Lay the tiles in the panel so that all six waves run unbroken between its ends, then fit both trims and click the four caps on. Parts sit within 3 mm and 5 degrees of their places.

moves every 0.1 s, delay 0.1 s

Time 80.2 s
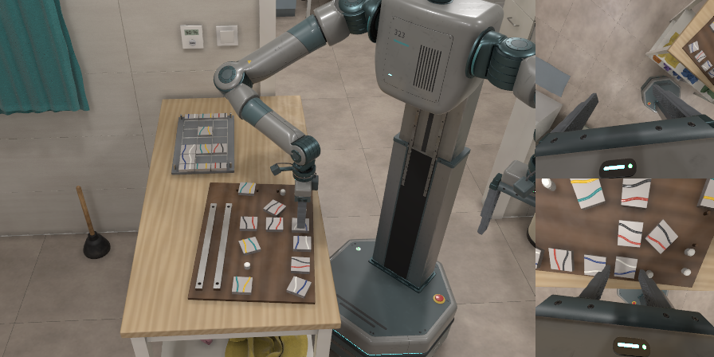C541 R520803555500600500508500600066e469716620 L614699428500600500427500569128e686667455

hold
hold
hold
R500505501
R500510501
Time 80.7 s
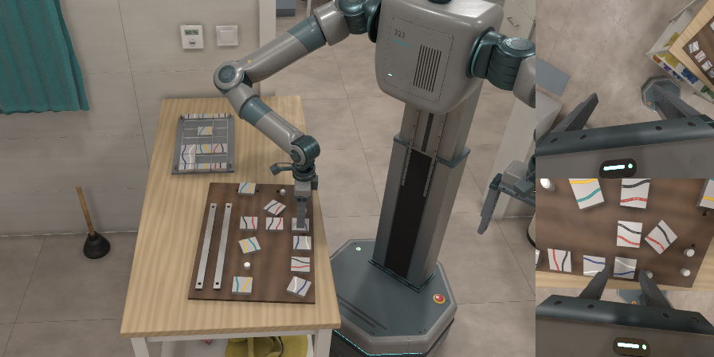C541 R520803556500600500508500600066e468716621 L614699428500600500427500569128e686667455

R501515501500499500500
R501515501
R500514502
R499511502
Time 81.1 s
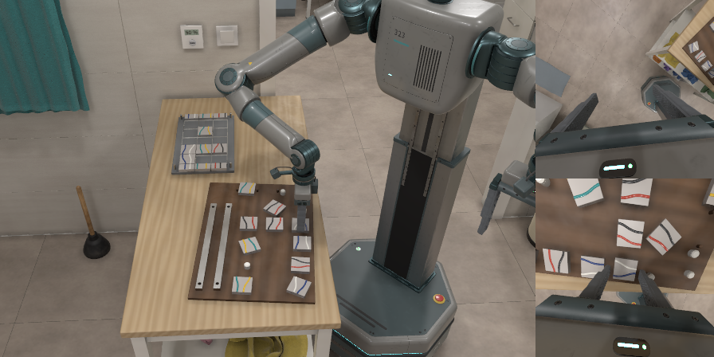C541 R520807556500600500507500600066e470718620 L614699428500600500427500569128e686667455

R500507502
R500504501
hold
hold
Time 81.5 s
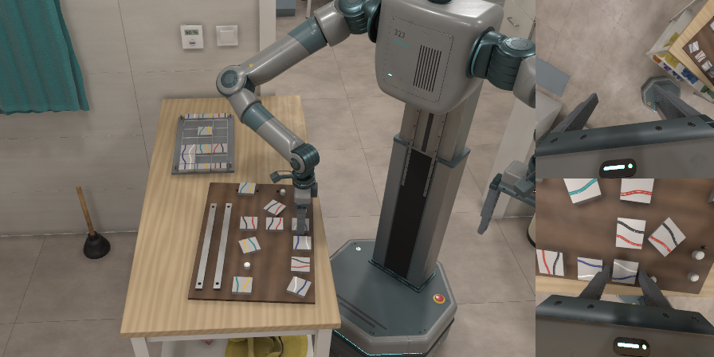C541 R520810556500600500507500600066e470719621 L614699428500600500427500569128e686667455

hold
R500499502500500500480
hold
hold
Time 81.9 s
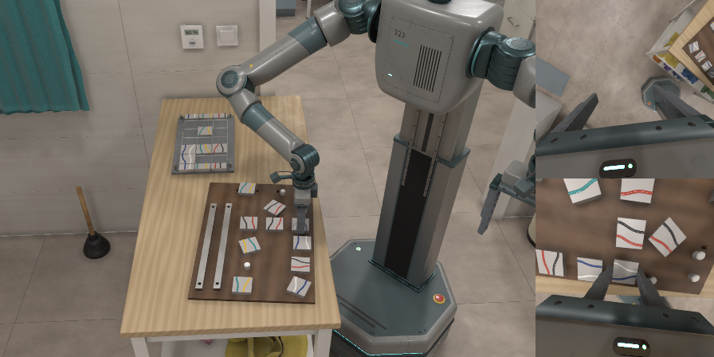C541 R520811556500600500507500600054e470720621 L614699428500600500427500569128e686667455

hold
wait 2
R500493501
R499485502500501500500
R495475506500504500500
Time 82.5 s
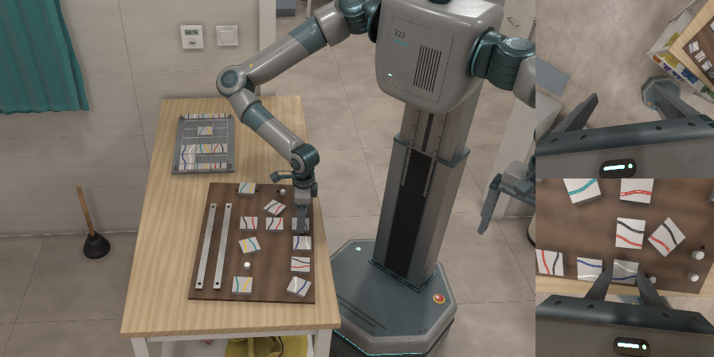C541 R520810556500600500507500600054e470719621 L614699428500600500427500569128e686667455

R489470514500509500500
R476474529500520500500
R465482545500530500500e485482557
R455491558500539500500e487481574
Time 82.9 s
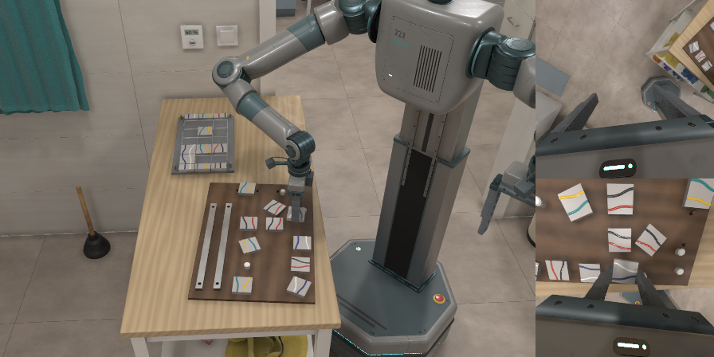C541 R515801562500600500522500598054e467715626 L614699428500600500427500569128e686667455

R449496565500543500500e492479583
R446499568500546500500e498476586
R444499569500547500500e503472585
R445499570500547500500e508469581
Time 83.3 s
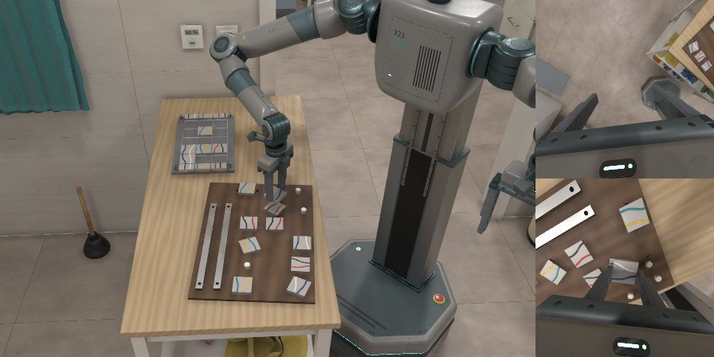C541 R500800580500600500561500579054e464708653 L614699428500600500427500569128e686667455

R446500572500547500500e512465576
R446500572500547501500e515464569
R445499571500547501500e516461561
R446498570500547501500
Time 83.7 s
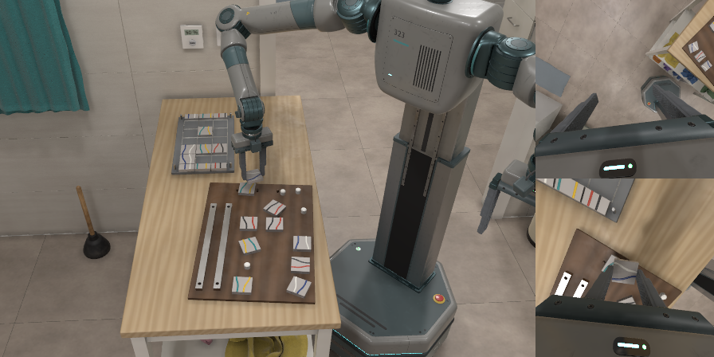C541 R480800608500600500596500527054e468696681 L614699428500600500427500569128e686667455

R446496569500547500500
R444497569500547500500
R442497569500547501500
R442497570500547501500
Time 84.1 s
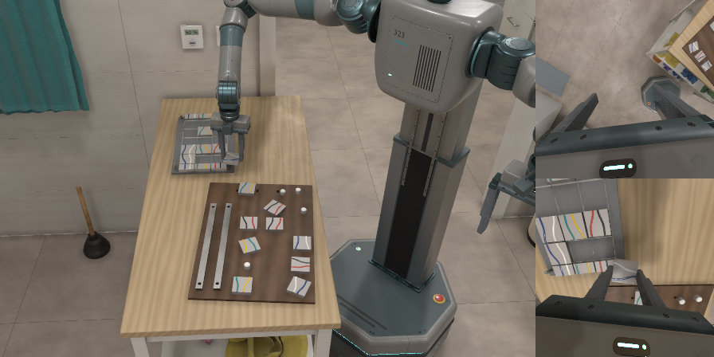C541 R461799631501600500596499472054e475684698 L614699429500600500427500569128e686667455

R443496570501547501500
R444498569501547501500
R445499567500546501500
R444500566500546501500
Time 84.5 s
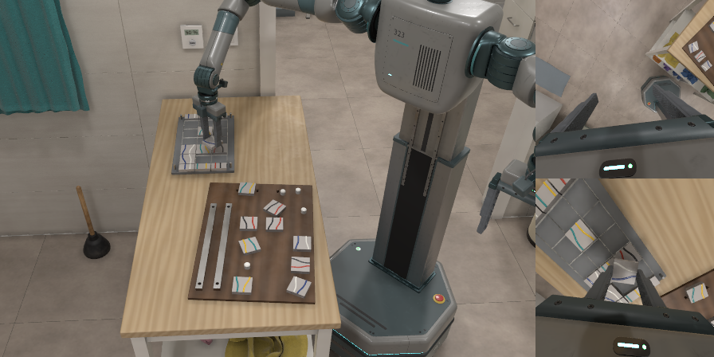C541 R444799652501600500571500429054e479675706 L614699429500600500427500569128e686667455

R444498564500545501500
R451501557501540501500
R462505548501532501500
R476510533501522501500
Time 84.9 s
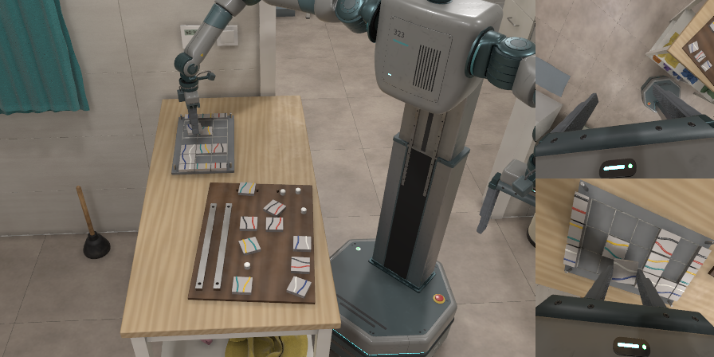C541 R424799676501600499520499402054e480675707 L614699429500600500427500569128e686667455

R487513520501513501500
R496512509
R500508503
hold
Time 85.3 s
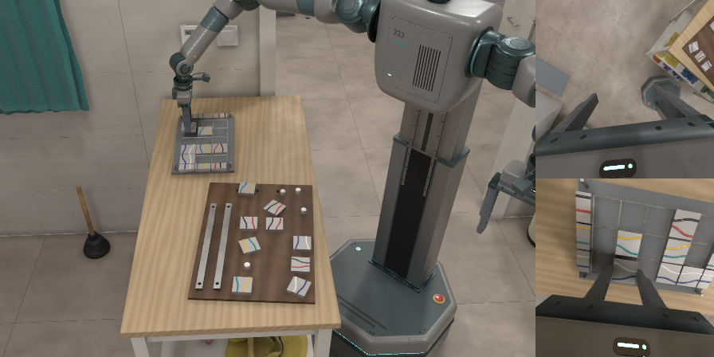C541 R419804683500600500504500400054e479679705 L614699429500600500427500569128e686667455

R502501500500500500500
hold
hold
hold
R501498500
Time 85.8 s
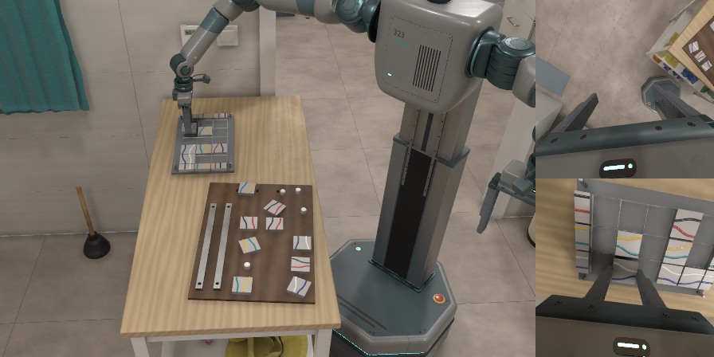C541 R419805683500600500504500400054e478680704 L614699429500600500427500569128e686667455

hold
R502497499
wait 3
R502502500
R503506500
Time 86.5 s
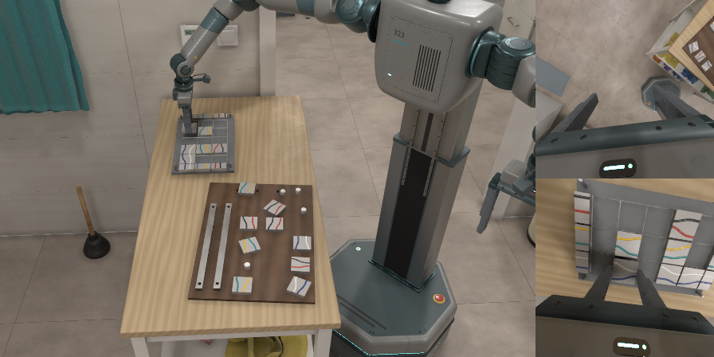C541 R419804683500600500504500400054e478679704 L614699429500600500427500569128e686667455

R503510501
R502511501
R502509501
R502505501
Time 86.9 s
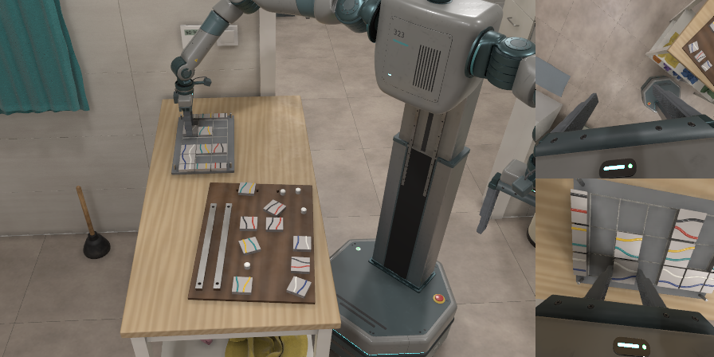C541 R420808683500600500504500400054e478681703 L614699429500600500427500569128e686667455

hold
R501500500500500500514
R501499500499500500508
hold
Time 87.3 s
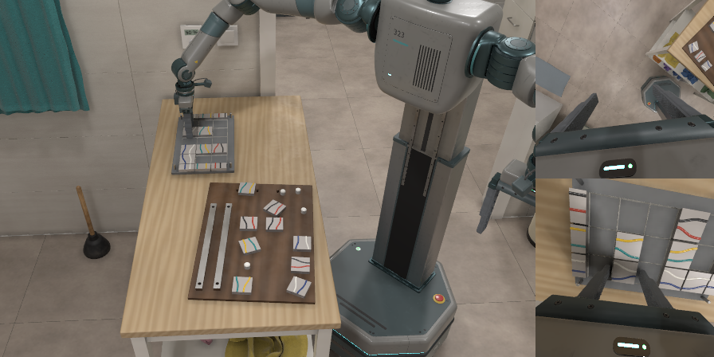C541 R420809683500600500504500400068e478682703 L614699429500600500427500569128e686667455

hold
hold
hold
R501493501
R501486501501500500504
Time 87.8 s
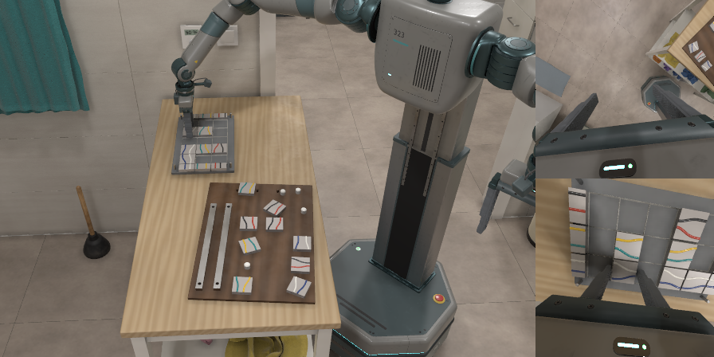C541 R420809683500600500504499400062e478682703 L614699429500600500427500569128e686667455

R503478496
R507475488500501500500
R515479473
R522486457
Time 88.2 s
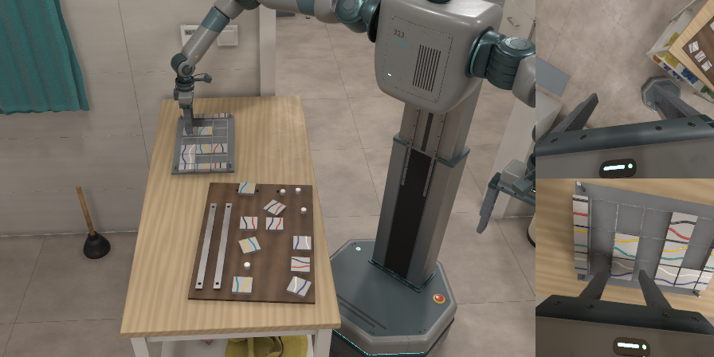C541 R421803681500600500504500400066e479678705 L614699429500600500427500569128e686667455

R530492442500501500500
R535495432
R537497427500501500500
R537498425500502500500e488513482
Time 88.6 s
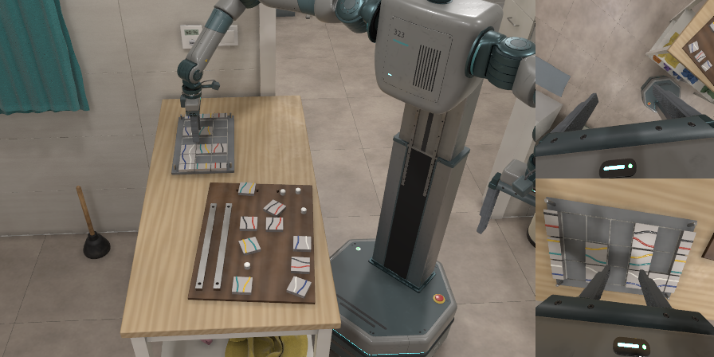C541 R430800661500600500503500400066e479677705 L614699429500600500427500569128e686667455

R536498424
R537499422
R538500419499501499500
R538502418499502499500
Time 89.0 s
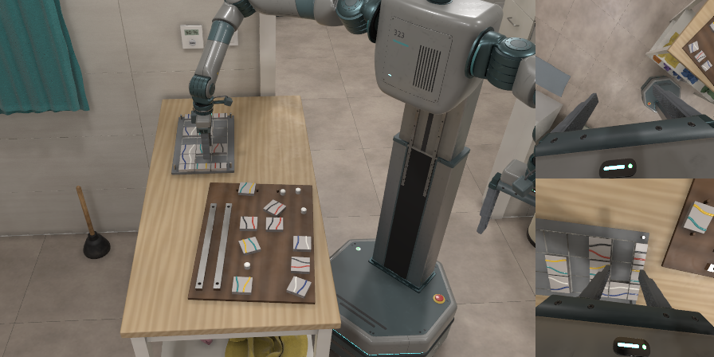C541 R442800635499600501501501400066e475682698 L614699429500600500427500569128e686667455

R539502417
R540502419
R540501423500501500500
R538499425
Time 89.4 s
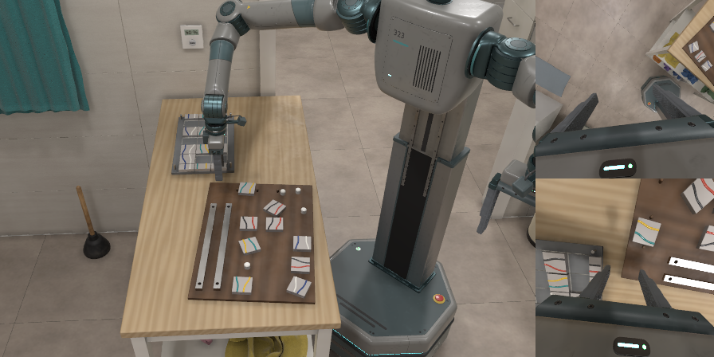C541 R455801607500600500499500400066e468693684 L614699428500600500427500569128e686667455

R538498426500502500500e489528438
R539498426e491525434
R539499428500502500500
R538498431
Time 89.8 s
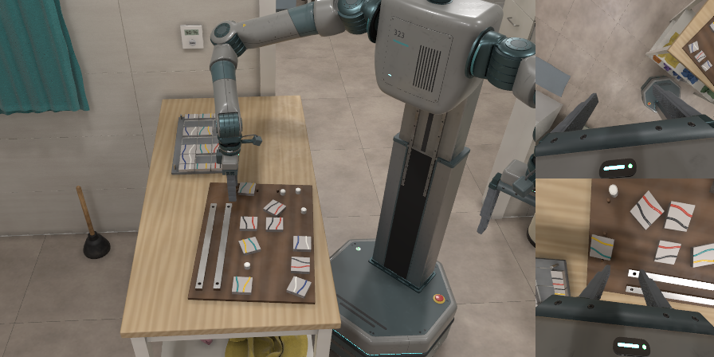C541 R467801581500600500497500400066e464703664 L614699428500600500427500569128e686667455

R534498441
R527499452
R518502469
R510505483
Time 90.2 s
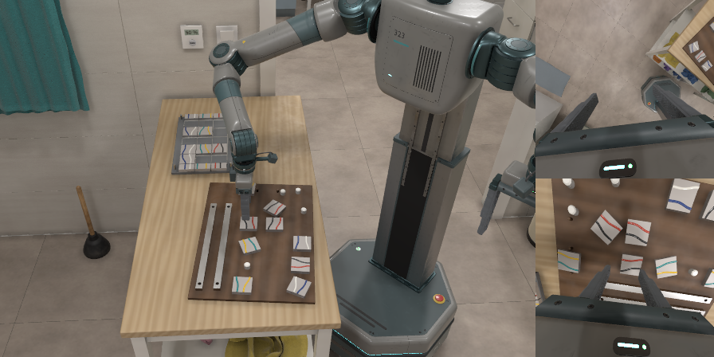C541 R478800561500600501496501400066e464710644 L614699428500600500427500569128e686667455

R503506494499501500500
hold
R499502501
hold
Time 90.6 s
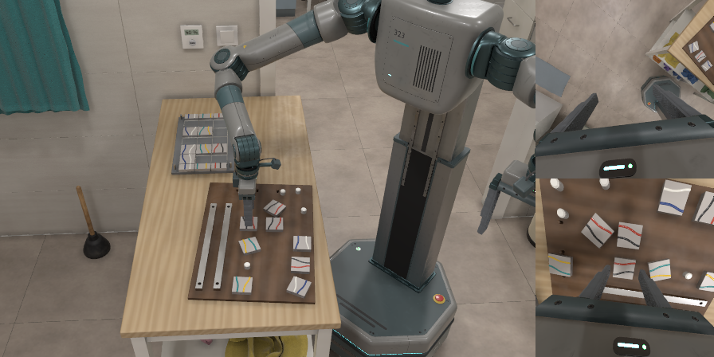C541 R479802558500600500496500400066e465713639 L614699428500600500427500569128e687667455

R500500501
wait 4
R500500503
hold
hold
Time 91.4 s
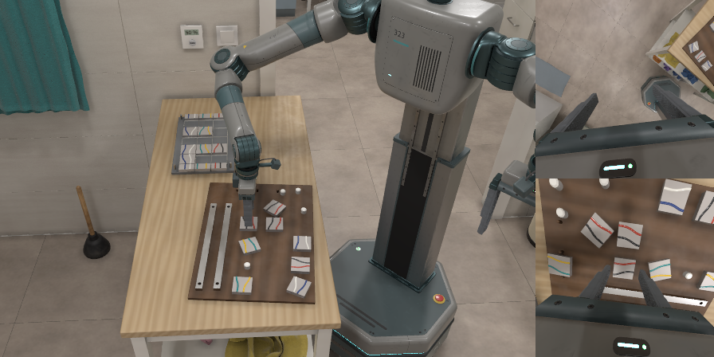C541 R479803558500600500496500400066e465713639 L614699428500600500427500569128e686667455

hold
hold
R498504501
R497510502
R497516502
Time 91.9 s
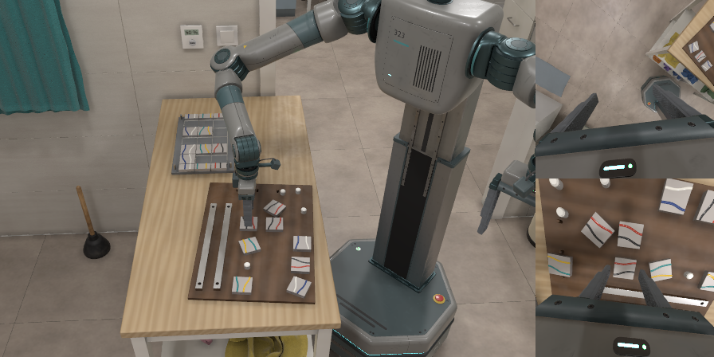C541 R479803558500600500496500400066e465713639 L614699428500600500427500569128e686667455

R498518502
R499516501
R500513501
R500508501
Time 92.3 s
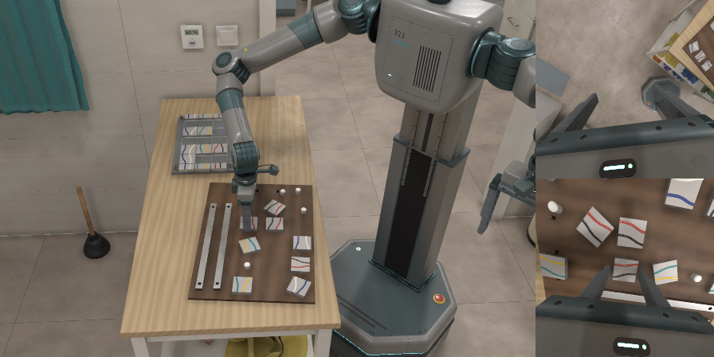C541 R478809558500600500496500400066e466715639 L614699428500600500427500569128e686667455

R501504501
hold
hold
R501499501500500500480
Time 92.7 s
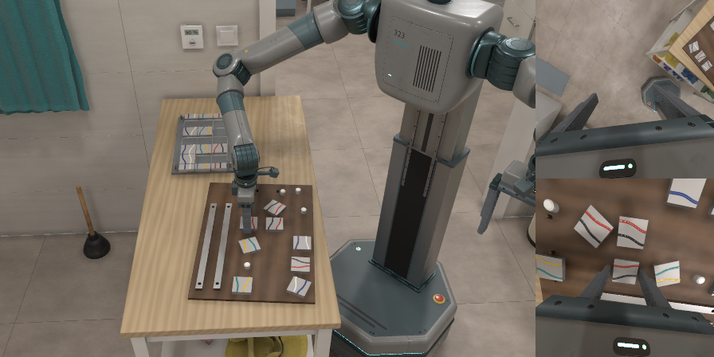C541 R478811558500600500496500400066e467716639 L614699428500600500427500569128e686667455

hold
hold
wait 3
R500493500
R500485500500499500500
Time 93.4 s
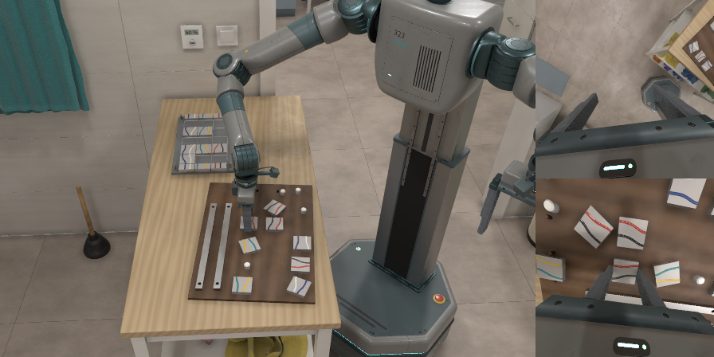C541 R478811558500600500496500400054e467716639 L614699428500600500427500569128e686667455

R499474504500496500500e493485503
R497468511500492500500e490479510
R492472526500482500500
R488481541500472500500
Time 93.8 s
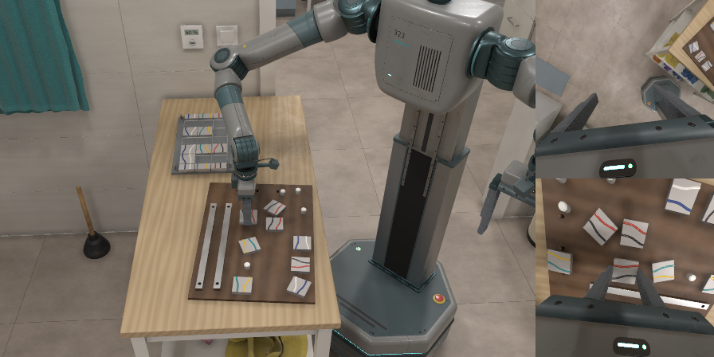C541 R478803560500600500501500400054e465712640 L614699428500600500427500569128e686667455

R488491554500463500500
R488495561500458500500
R487498564500455500500
R484500565501454500500
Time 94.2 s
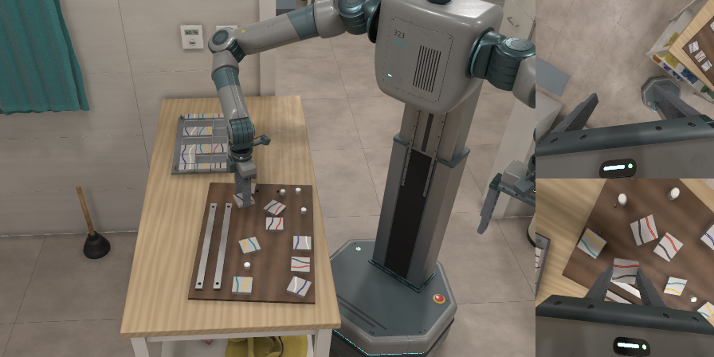C541 R474799578499600500543500410054e463704655 L614699428500600500427500569128e686667455

R482501564501454499500
R483500564501454499500
R484498564500454499500e510471549
R486497565500454500500e512470548
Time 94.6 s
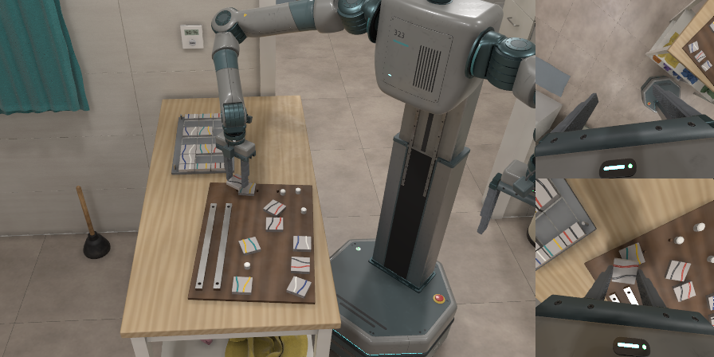C541 R468800599500600500584500446054e465696674 L614699428500600500427500569128e686667455

R487497566500454500500e515470548
R488499566500454500500e517473545
R487500565500454500500
R485500563500454500500
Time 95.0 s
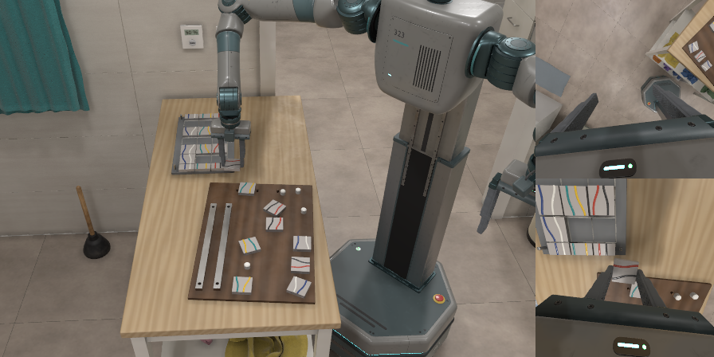C541 R464799622500600500600500497054e470686690 L614699429500600500427500569128e686667455

R483499564500453500500
R483498565500453500500
R485498565501453500500
R485499564501454500500
